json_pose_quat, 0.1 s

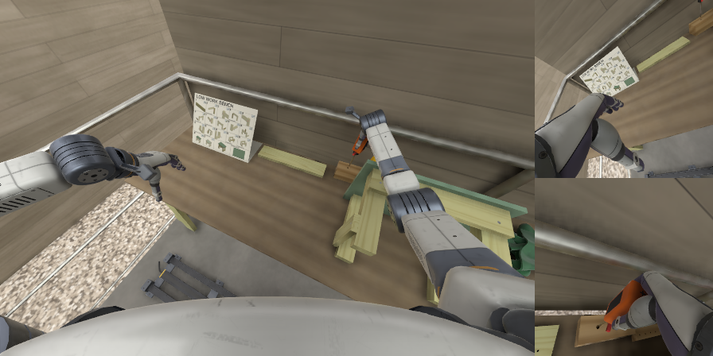R 757 -430 242, 17 1 -99, 61 -79 10, 38, tips 11 16 128, 20 69 129, -4 68 136, -10 43 56, -22 42 51. L 450 291 354, 0 0 -100, -97 25 0, 96, tips 15 12 123, 21 -106 124, 4 -107 125, -13 -107 121, -28 -104 102. Base. Head 0 52. Camera 126 0 786, 62 0 -79, 0 -100 0
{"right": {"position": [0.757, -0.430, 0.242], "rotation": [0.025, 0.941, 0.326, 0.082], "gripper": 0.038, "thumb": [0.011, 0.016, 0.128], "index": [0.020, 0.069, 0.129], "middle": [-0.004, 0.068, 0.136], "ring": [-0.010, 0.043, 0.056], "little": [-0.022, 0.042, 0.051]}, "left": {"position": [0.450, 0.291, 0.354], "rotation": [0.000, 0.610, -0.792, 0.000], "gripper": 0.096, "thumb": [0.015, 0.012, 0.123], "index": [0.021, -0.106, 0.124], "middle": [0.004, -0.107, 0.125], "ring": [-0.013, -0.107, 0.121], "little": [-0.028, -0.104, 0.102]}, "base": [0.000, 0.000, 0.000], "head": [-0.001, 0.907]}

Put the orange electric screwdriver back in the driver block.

{"right": {"position": [0.756, -0.429, 0.232], "gripper": 0.023, "thumb": [0.011, 0.033, 0.127], "index": [0.020, 0.061, 0.127], "middle": [-0.001, 0.056, 0.133], "little": [-0.021, 0.041, 0.051]}, "left": {"position": [0.449, 0.291, 0.354], "gripper": 0.095, "thumb": [0.015, 0.013, 0.122], "little": [-0.028, -0.105, 0.102]}, "head": [-0.003, 0.907]}
